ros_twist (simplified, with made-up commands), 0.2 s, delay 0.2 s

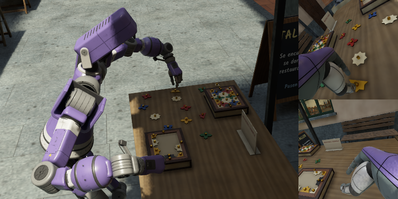R 335 -346 212, -5 71 -70, 100 6 0, 15, tips 15 26 124, 15 68 125, 6 44 74, -10 40 66. L 422 552 53, 1 0 -100, -54 84 0, 12, tips 15 -27 125, 15 -66 125, 6 -43 74, -10 -41 66. Base. Camera 438 -1413 1135, -8 85 -51, 100 4 -9

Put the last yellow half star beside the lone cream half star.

right_twist: {linear: {x: 0.000, y: 0.000, z: 0.000}, angular: {x: 0.00, y: 0.00, z: 0.00}}
right_gripper: {position: 0.014}
right_thumb: {thumb_x: 0.000, thumb_y: 0.000, thumb_z: 0.000}
right_index: {index_x: 0.000, index_y: 0.000, index_z: 0.000}
right_middle: {middle_x: 0.000, middle_y: 0.000, middle_z: 0.000}
right_ring: {ring_x: 0.000, ring_y: 0.000, ring_z: 0.000}
left_twist: {linear: {x: -0.001, y: 0.005, z: -0.054}, angular: {x: 0.00, y: 0.00, z: 0.00}}
left_gripper: {position: 0.012}
left_thumb: {thumb_x: 0.000, thumb_y: 0.000, thumb_z: 0.000}
left_index: {index_x: 0.000, index_y: 0.000, index_z: 0.000}
left_middle: {middle_x: 0.000, middle_y: 0.000, middle_z: 0.000}
left_ring: {ring_x: 0.000, ring_y: 0.000, ring_z: 0.000}
cmd_vel: {linear: {x: 0.000, y: 0.000}, angular: {z: 0.00}}
